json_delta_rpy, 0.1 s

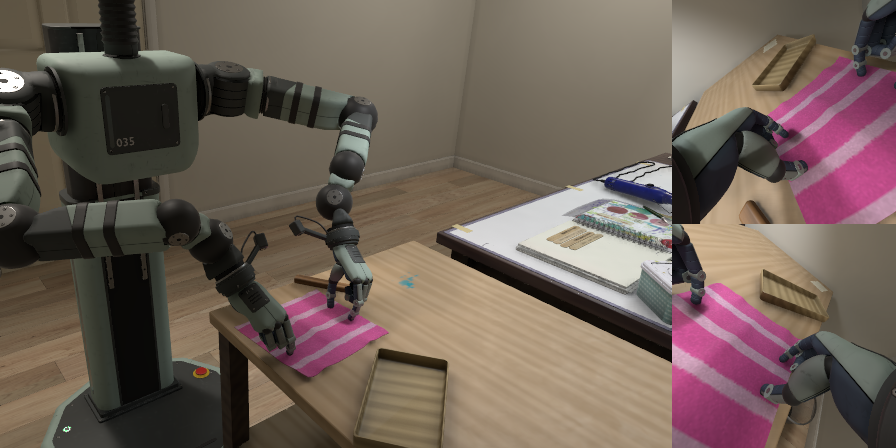R 532 40 12, -2 29 -96, 100 5 -1, 25, tips 13 13 104, 13 65 105, 5 37 63, -8 34 56. L 515 190 12, 2 -29 -96, -100 -7 0, 26, tips 12 -13 104, 13 -65 105, 5 -36 63, -8 -34 56. Camera 1144 -387 544, -69 61 -39, 64 76 5

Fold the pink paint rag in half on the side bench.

{"right": {"position": {"x": -0.2, "y": 0.0, "z": -0.4}, "grip": 0.35}, "left": {"position": {"x": -0.1, "y": -0.4, "z": -1.5}}}
